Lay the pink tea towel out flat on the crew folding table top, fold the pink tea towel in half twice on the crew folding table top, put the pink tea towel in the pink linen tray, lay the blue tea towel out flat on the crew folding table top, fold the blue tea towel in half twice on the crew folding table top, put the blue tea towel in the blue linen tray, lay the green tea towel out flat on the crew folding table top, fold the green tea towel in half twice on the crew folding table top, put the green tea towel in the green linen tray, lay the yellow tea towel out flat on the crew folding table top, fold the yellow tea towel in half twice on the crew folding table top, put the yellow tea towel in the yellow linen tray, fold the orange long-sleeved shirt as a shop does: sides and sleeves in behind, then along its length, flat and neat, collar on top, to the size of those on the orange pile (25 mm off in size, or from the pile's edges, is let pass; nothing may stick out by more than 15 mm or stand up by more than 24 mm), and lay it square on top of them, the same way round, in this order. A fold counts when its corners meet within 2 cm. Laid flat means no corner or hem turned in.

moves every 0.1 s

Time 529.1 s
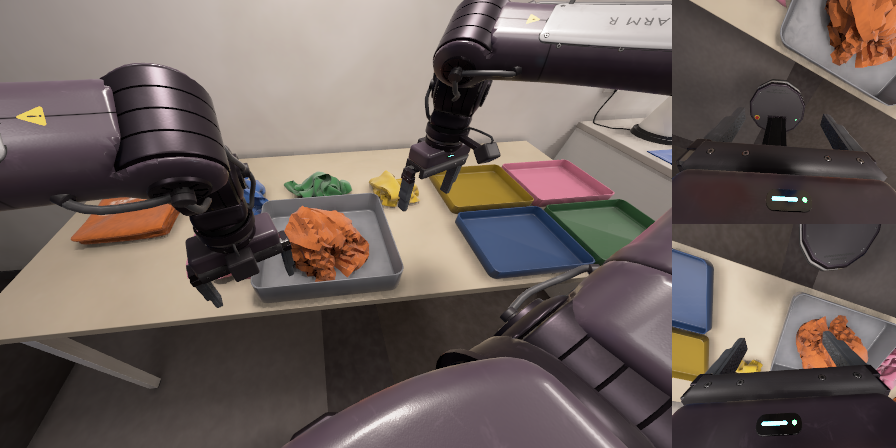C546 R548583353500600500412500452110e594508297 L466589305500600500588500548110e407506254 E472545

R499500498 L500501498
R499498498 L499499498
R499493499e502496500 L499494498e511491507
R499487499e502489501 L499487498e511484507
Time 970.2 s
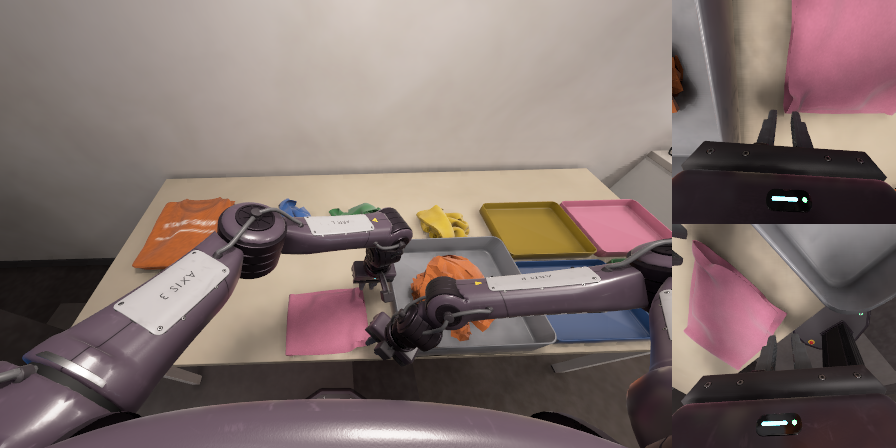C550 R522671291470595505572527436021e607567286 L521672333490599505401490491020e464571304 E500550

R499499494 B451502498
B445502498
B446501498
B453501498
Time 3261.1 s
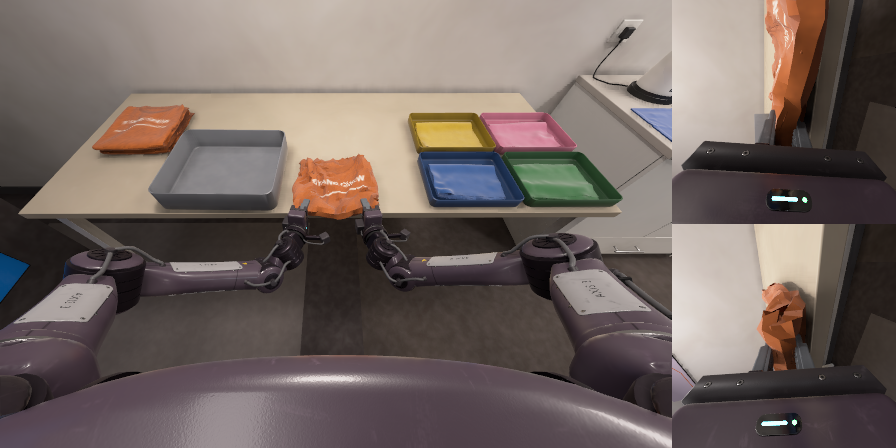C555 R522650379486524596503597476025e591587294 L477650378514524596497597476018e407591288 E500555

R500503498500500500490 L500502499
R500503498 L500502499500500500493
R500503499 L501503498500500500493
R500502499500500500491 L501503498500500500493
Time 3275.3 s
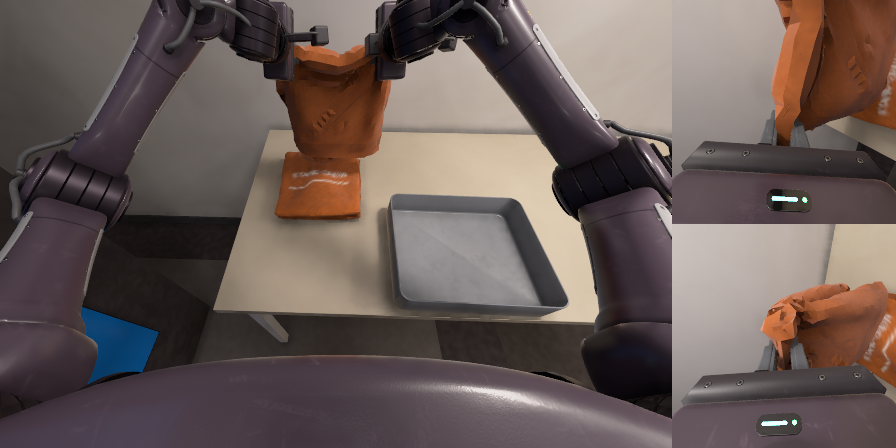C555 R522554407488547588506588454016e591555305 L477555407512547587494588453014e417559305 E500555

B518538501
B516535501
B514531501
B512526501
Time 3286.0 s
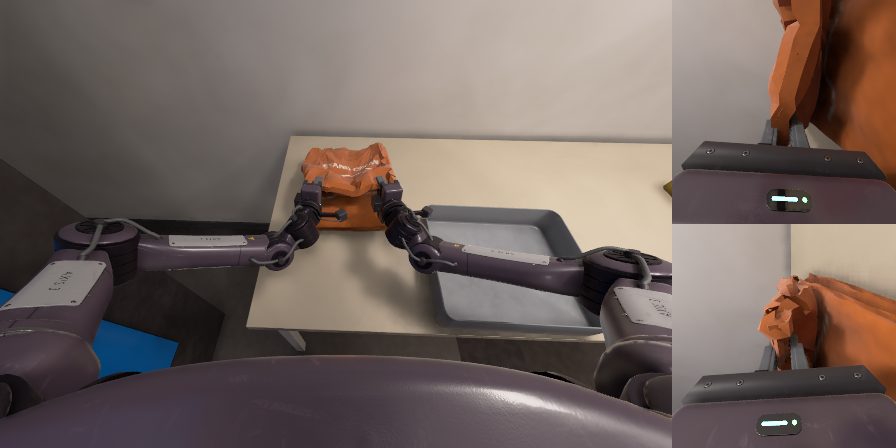C555 R532629382486523596503597477015e606584283 L488629382514523596497597477013e408582295 E500555

R499514485501500500500 L499513486502500499500
R500514485502500500500 L499513486502500500500
R500513486502500500500 L500514486
R499511488 L500512487502500500500
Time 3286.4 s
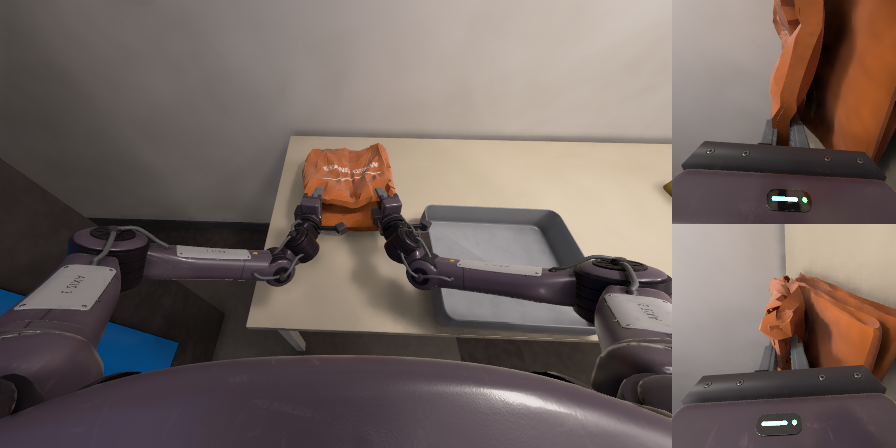C555 R532635376486521597503598479015e605587281 L488635376514521597497598479013e410586294 E500555

R499509491 L500509490
R499506493501500500500 L500506494
hold
hold
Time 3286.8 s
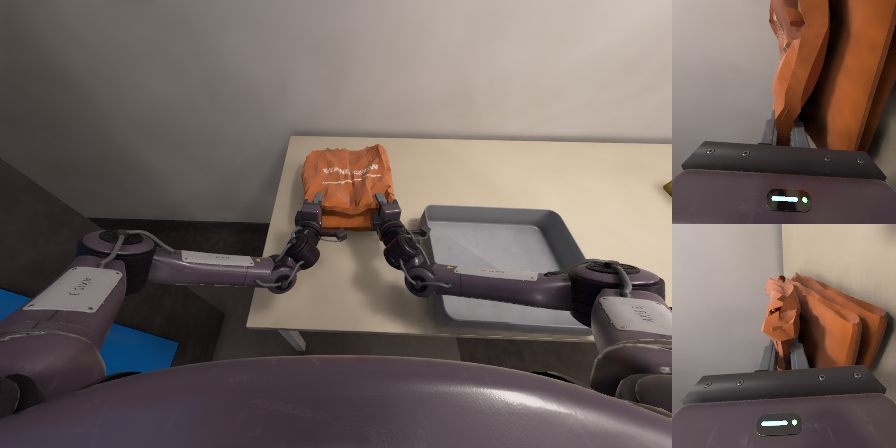C555 R532637374487521597503598479015e604589281 L488637374514520597497598480013e411587294 E500555

hold
hold
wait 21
R500500498 L500501498
R500501497 L500501497e501497503
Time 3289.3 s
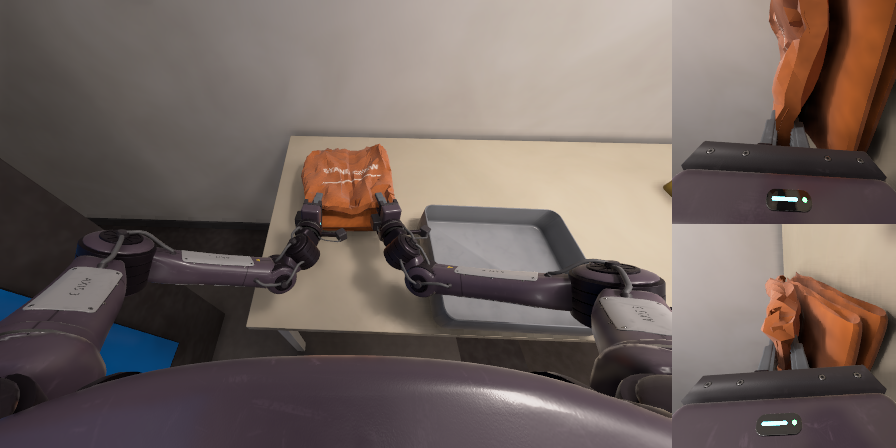C555 R532637374487521597503598479015e604589281 L488637374514520597497598480013e411587294 E500555

R500503495 L500503495
R500504493501500500500 L501504494
R499505493 L501505492501500500500
R499505492 L500505492
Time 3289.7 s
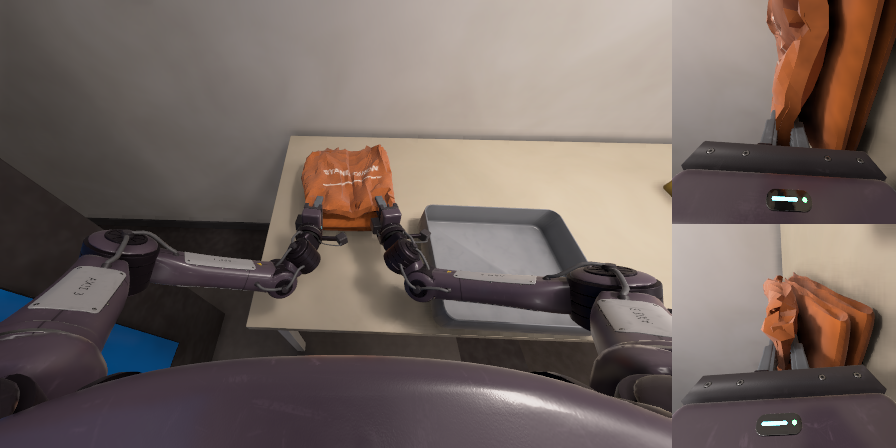C555 R532638372487520597503598480015e604590280 L488639372514520597497598480013e412588294 E500555

R499505492502499500500 L499506492501499500500
R499506493e499500502 L500506492
R499507494 L500506492502500500500
R500506495501500501500 L500507493
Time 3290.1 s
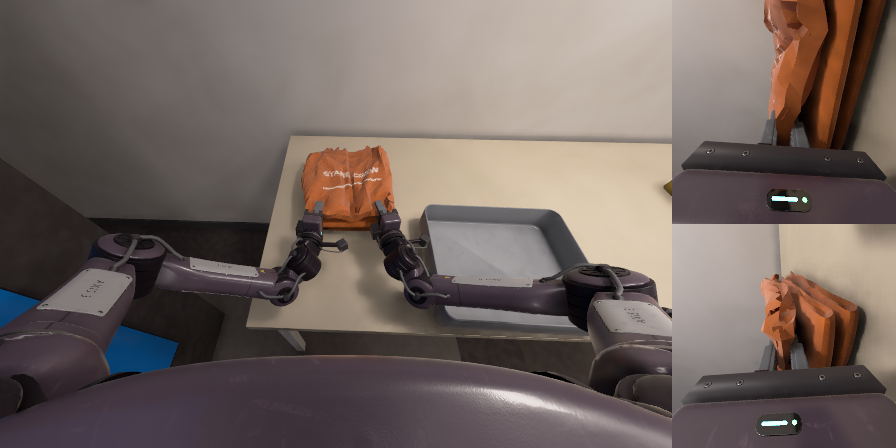C555 R532641369486519597503598481015e603591280 L488641369513518597497598482013e414590294 E500555

R500507495 L500507495502500499500
R499507495502500500500 L500506496
R500505496 L500505496
R500503497 L500503497
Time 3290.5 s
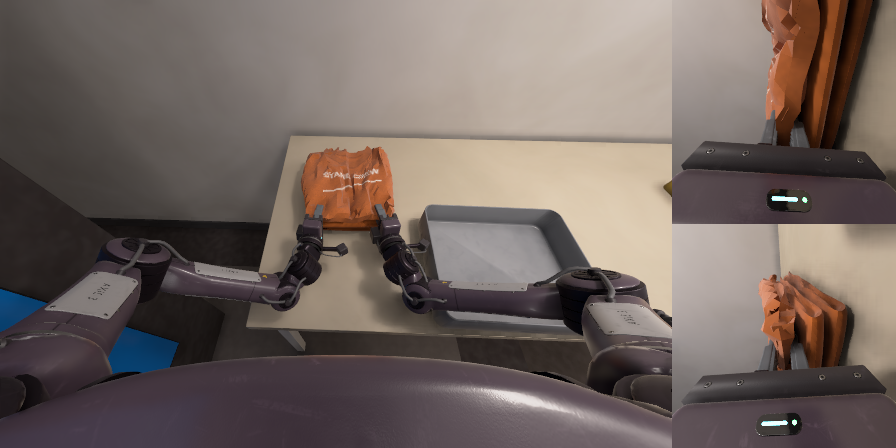C555 R532643368486517597503599483015e602592279 L488643368513517598498599483013e415592293 E500555

hold
hold
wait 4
R500499499 L500500499
R500499499500500500506 L500499499501500500509
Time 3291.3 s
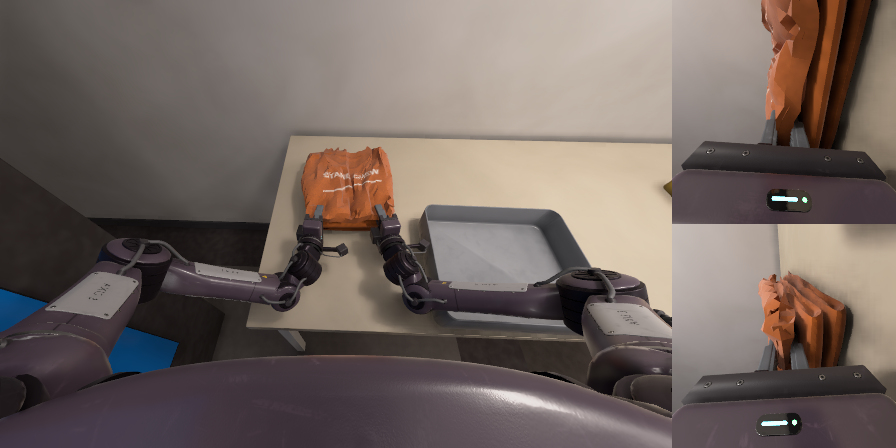C555 R532643368486517597503598483015e602592279 L488643368513517598498599483013e416592293 E500555

R500498500 L500498499
R500498500500500500514 L500498499500500500514
R500497499500500500508 L499497500500500500509
R500497500500500500515 L499498500500500500511
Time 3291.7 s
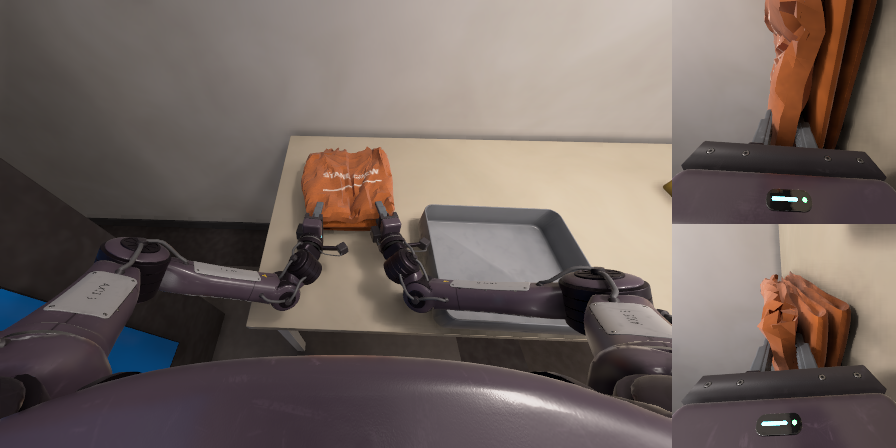C555 R532642369486518597502598482030e603592280 L488642368513517598498599483027e415592293 E500555

R500498500 L499499501
R500497501501500500517 L499498501500500500516
R500497500 L499497500
R500498500500500500522 L499497499500500500523
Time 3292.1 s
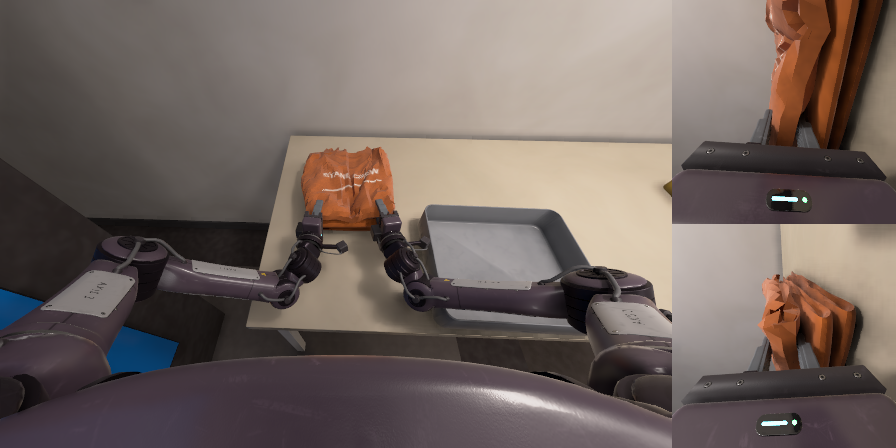C555 R532640369486517597502599483040e603591280 L488641369513517598498599483038e415591293 E500555

R500499500 L500499499
L500503499
hold
L500502499
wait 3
R500501498 L500502498
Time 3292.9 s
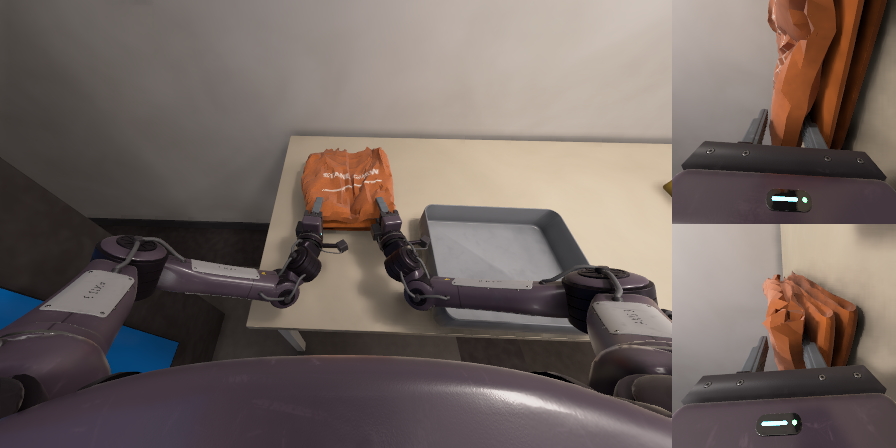C555 R532640369486518597502598483046e603591280 L488640369513517598498599483046e414591294 E500555

R500501496501500500500 L500502496500500500500
R500501492 L500502492501500500500
R500501489501500500500 L500502488
R500500486 L500502486500500500500
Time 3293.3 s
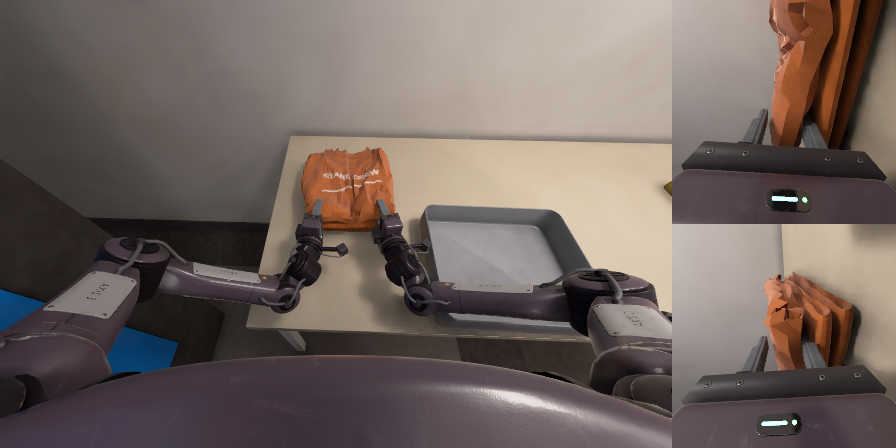C555 R532640366486516598502599484046e604592278 L488640366513515598498599485045e415592293 E500555

R499500486501500500500 L500502485501500500500
R499500487501500500500 L500502486
R500501487501500500500 L500503486500500500500e497507492
R500501486501500500500 L500503484e495510488
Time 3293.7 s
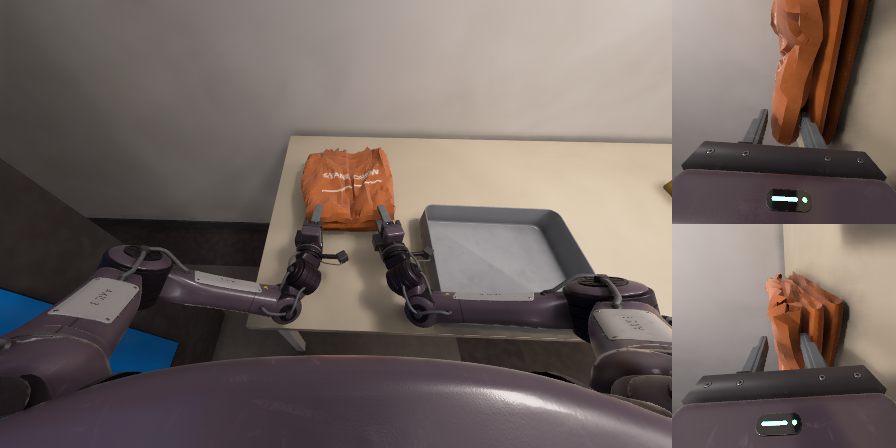C555 R532640361486514598502599486046e604593277 L488640361513513598498599487045e415594291 E500555

R499501485 L500502482e495511487
R499499484 L500501481e494511486
R499499484 L500501481e494511485
R499499484 L500500483e496508488
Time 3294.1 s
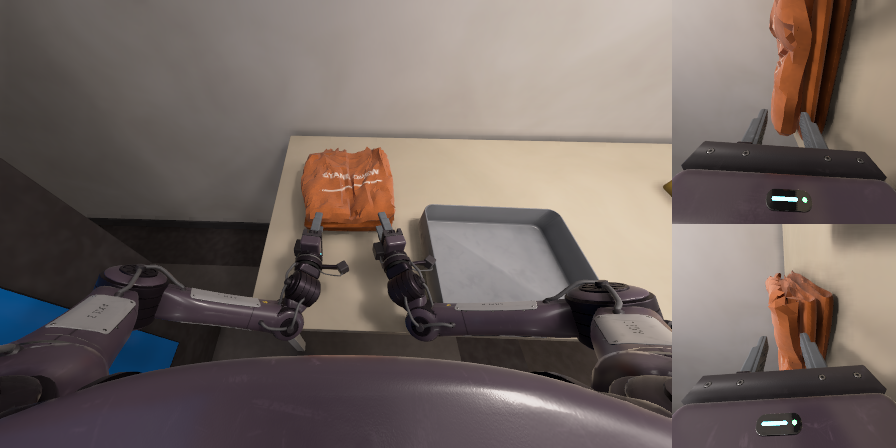C555 R532639354485514598502599486046e605594275 L488640354513514598498599486046e413600285 E500555

R500499486 L500500486e497506490
R500499490 L500500490501500500500e498505492
R500500494 L499501493e498504494
Le498502497
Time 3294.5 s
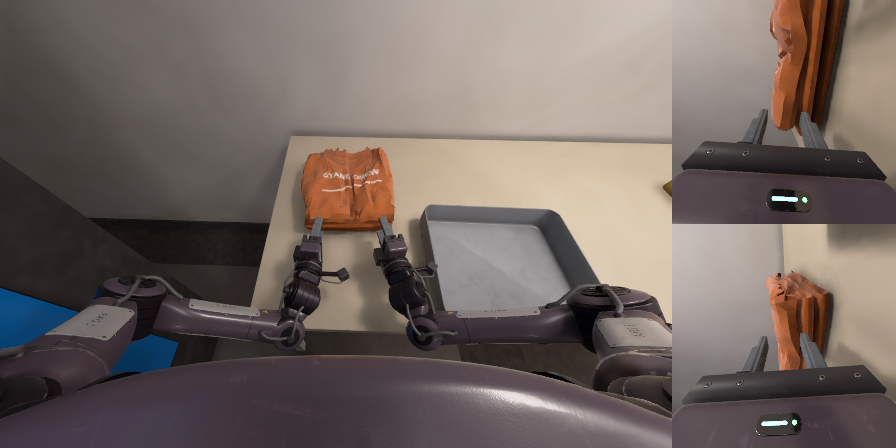C555 R532639351486514598502599486046e606594274 L488640350513514598498599487046e412603281 E500555

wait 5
R499501499
hold
R499501500
hold
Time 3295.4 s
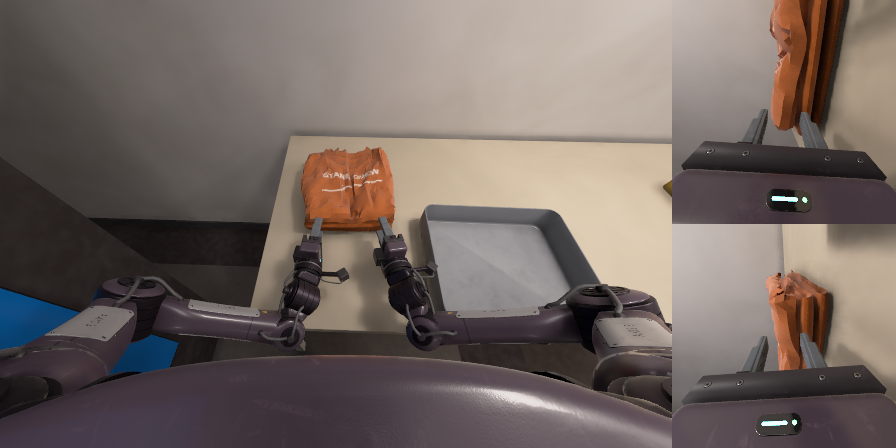C555 R532639351486514598502599486046e605594274 L488640350513514598498599487046e412603280 E500555

L500501499
R500499499500500499500 L500500500499500501500
R501497499499500497500 L499497500498500502500e495497499
R502493500497500494503 L498492501497501506500e490496497
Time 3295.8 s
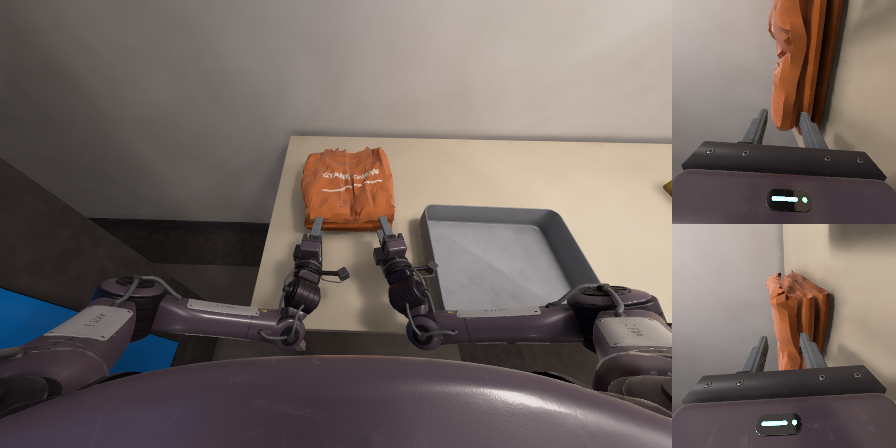C555 R532638351486515598504599485046e606594274 L488639351512515598496599485046e411603280 E500555

R502489502494501490500 L498488501495502510500e487494496
R502485503492501488497 L496485503493502513500e485491499
R503482503491501486500 L495483503492502514500
R503482503491501485493 L494482504492502515500
